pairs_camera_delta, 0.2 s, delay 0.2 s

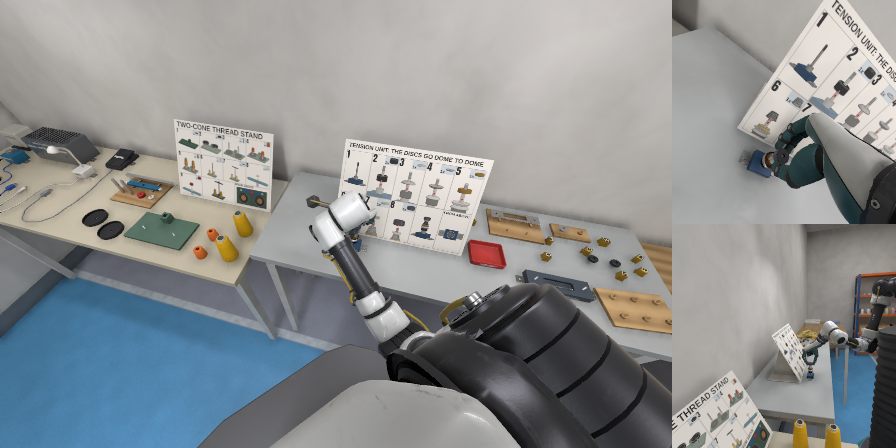R 56 15 766, 1 64 77, 35 -72 60, 17, tips 15 30 124, 25 62 125, 6 63 126, -10 43 56, -22 42 51. Base. Head -32 50. Camera 688, 0 -64 -77

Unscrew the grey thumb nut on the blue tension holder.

position x=+0 y=+1 z=-1 rotation rx=-0.1 ry=-11.2 rz=-12.7 grip=-15 thumb thumb_x=+0 thumb_y=+21 thumb_z=-7 index index_x=-2 index_y=-10 index_z=-4 middle middle_x=+0 middle_y=-12 middle_z=-5 ring ring_x=+0 ring_y=+0 ring_z=+0 little little_x=+0 little_y=+0 little_z=+0 | base forward=+0 left=+0 turn_left=+0.0
